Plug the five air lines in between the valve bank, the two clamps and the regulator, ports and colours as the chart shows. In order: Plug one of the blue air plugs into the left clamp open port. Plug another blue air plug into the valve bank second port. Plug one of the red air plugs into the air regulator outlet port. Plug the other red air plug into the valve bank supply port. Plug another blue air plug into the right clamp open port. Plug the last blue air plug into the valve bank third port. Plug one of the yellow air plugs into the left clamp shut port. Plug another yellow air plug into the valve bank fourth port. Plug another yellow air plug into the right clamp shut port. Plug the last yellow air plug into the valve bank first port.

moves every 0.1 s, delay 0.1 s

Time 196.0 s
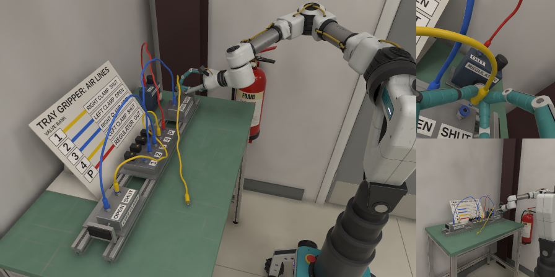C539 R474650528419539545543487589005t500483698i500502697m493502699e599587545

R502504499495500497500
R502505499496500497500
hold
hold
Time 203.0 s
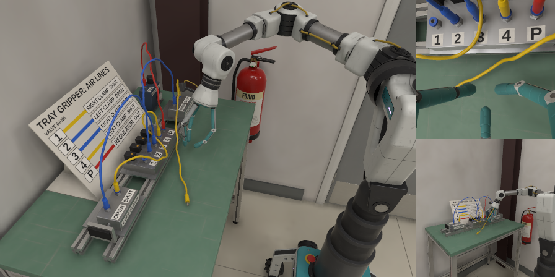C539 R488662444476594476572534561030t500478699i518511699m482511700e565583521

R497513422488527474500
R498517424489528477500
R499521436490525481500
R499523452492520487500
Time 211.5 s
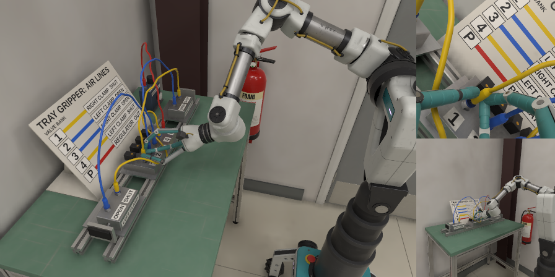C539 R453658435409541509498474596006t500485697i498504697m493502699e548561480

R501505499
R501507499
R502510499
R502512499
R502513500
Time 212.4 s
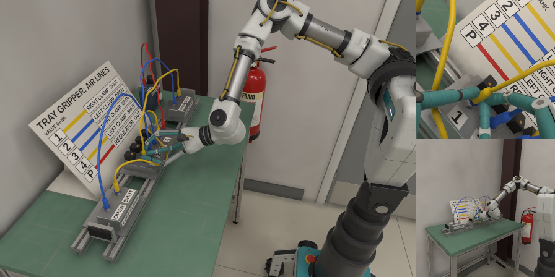C539 R453660434409540509498474596006t500485697i499505697m493503699e548563479

R501498499
R501496498
R501495498
R501497498
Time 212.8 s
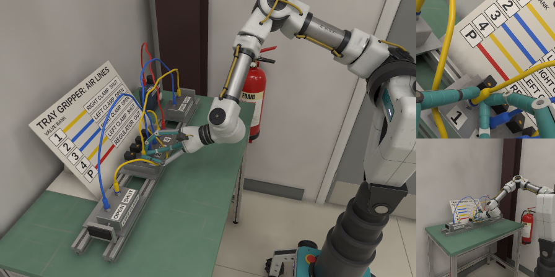C539 R453659434409541509498474596006t500485697i498504696m492502699e548562479

R501500499t500524491i475480484m536481480
Rt500520494i480483488m531484484
Rt500518494i482484489m529485485
hold
hold
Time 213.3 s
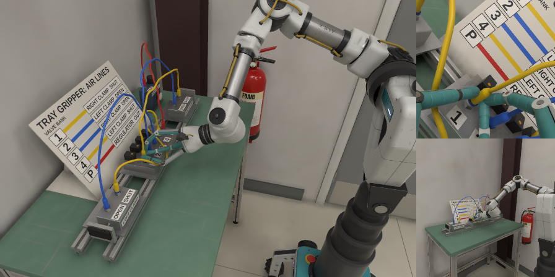C539 R453659434409541509498474596007t500484697i498504697m492502700e548562479

Rt500517495i484486491m526487487
Rt500508498i498494497m512495494
Rt500498501i514503502m495505499
Rt500495502i520506503m489508500
Rt500494502i519505503
Rt500495501i514504502
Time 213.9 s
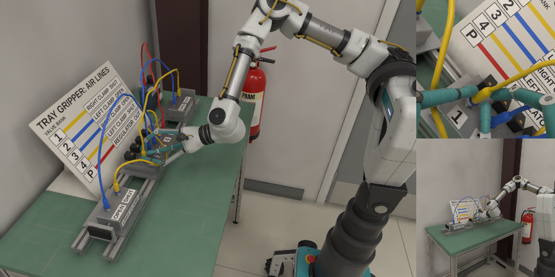C539 R453659434409542509497474596023t500480699i513509699m485508699e548562479

Rt500498500i503501500
Rt500501500
Rt500501500i498499500
hold
Ri499500500
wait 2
R509492498t500495500i505503500m495503500
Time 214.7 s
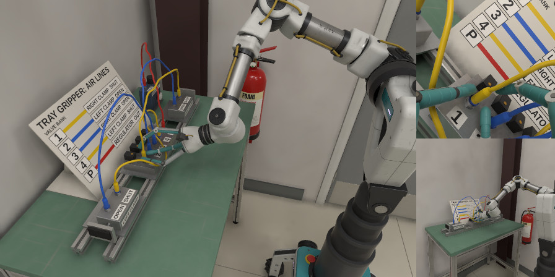C539 R453659434409541509498474596031t500478700i519511699m481510700e548562479

R519484497t500492500i507504500m493505500
R529474496t500493500e512476504
R536469495i503502500m497502500e515471503
R541464494
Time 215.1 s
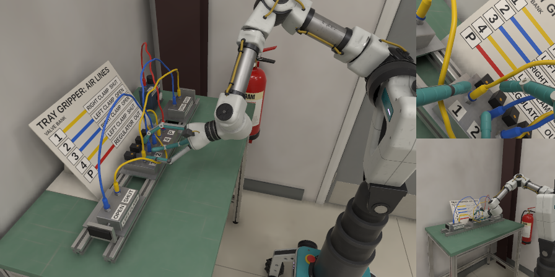C539 R460653434409541509497474596047t500470700i525515700m475515700e551555480

R545461493
R548458494
R550455494e528462505
R552453493e532459504
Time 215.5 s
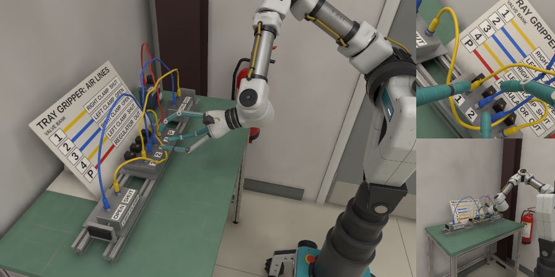C539 R475640432409541509497474596047t500470700i526515700m474515700e559543483

R551454493
R538467494
R521482497
hold
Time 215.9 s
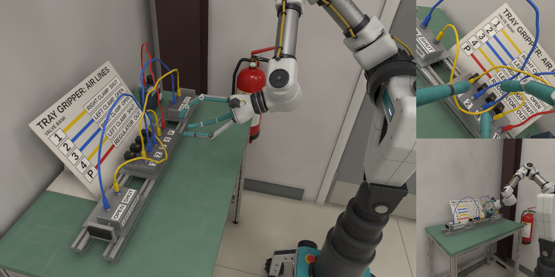C539 R489628431409541509497474596047t500470700i526515700m474515700e567534484

hold
hold
hold
hold
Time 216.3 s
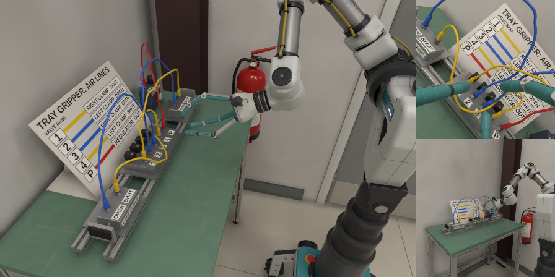C539 R489628431409541509497474596047t500470700i526515700m474515700e568533484

hold
hold
hold
hold
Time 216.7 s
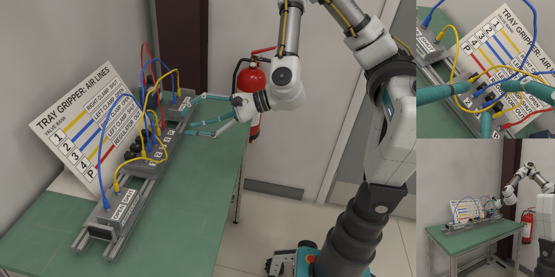C539 R489628431409541509498474596047t500470700i526515700m474515700e568533484

hold
hold
hold
hold
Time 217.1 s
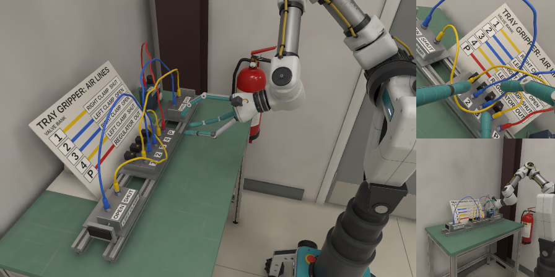C539 R489628431409541509498474596047t500470700i526515700m474515700e568533484

done
